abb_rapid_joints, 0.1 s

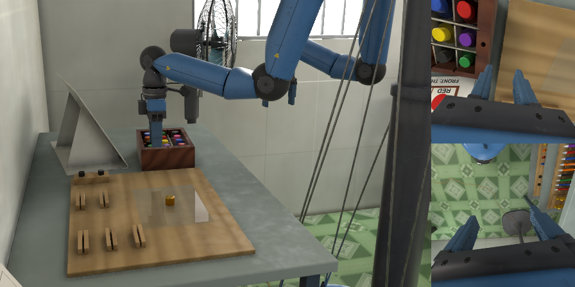R joints 0 -6 117 0 -111 33, 391 -216 130, 0 0 -100, 54 84 0, 94. L joints 15 11 93 0 -103 33, 488 325 102, 1 0 -100, -74 67 -1, 39. Torso joints 775. Base. Camera -396 1317 496, 54 -79 -29, -82 -57 1
T_ROB_R: MoveAbsJ [0.2,-5.8,116.8,0.1,-110.9,32.6], vmax, fine, tool0;
T_ROB_R: g_MoveTo 94.0;
T_ROB_L: MoveAbsJ [15.1,10.7,92.5,0.2,-102.9,33.0], vmax, fine, tool0;
T_ROB_L: g_MoveTo 39.0;
Set_torso [774.9];
Set_base [0.0,0.0,0.0];

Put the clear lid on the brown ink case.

T_ROB_R: MoveAbsJ [0.2,-5.8,116.9,0.0,-110.9,32.6], vmax, fine, tool0;
T_ROB_L: MoveAbsJ [21.5,6.3,98.0,0.1,-104.2,27.0], vmax, fine, tool0;
Set_base [0.1,0.1,0.0];
